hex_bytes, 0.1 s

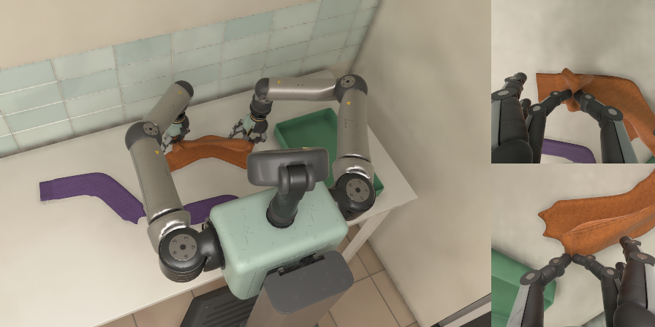R 192 1484 1061, -4 100 2, -92 -4 38, 0, tips 0 -11 143, 23 78 145, 0 6 143, -23 78 145. L -90 1481 1035, -1 100 6, 83 -2 56, 0, tips 0 9 145, 23 -78 145, 0 -8 146, -23 -78 145. Base. Camera 2364, 10 84 54, 99 -11 0

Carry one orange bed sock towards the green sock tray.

85E7D2883800800800FFF8008008008008008008008008008008008007B87BF87D80F7DE802FEE800800800800800800800800800800800800800800800
